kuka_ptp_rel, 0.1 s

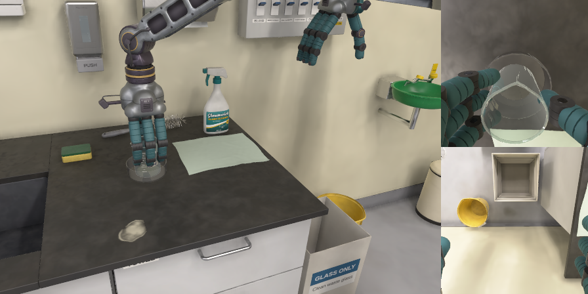R joints -20 49 0 79 -22 60 -57, 752 42 1190, 0 0 -100, 0 100 0, 202, tips 0 -119 232, 37 116 235, 0 116 235, -37 116 235. L joints 25 69 -42 46 27 59 130, 714 747 929, 0 0 -100, 100 -1 0, 72, tips 0 52 232, 37 -34 234, 0 -49 235, -37 -35 234. Torso joints 276. Camera -264 894 1444, 82 -34 -46, -37 -93 3

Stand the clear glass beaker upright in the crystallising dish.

L: GRIP(57.3)
L: SET_thumb({thumb_x 0.0, thumb_y 2.8, thumb_z 0.3})
L: SET_index({index_x 0.0, index_y -1.2, index_z 0.2})
L: SET_middle({middle_x 0.0, middle_y -2.4, middle_z 0.2})
L: SET_ring({ring_x 0.0, ring_y -1.7, ring_z 0.4})
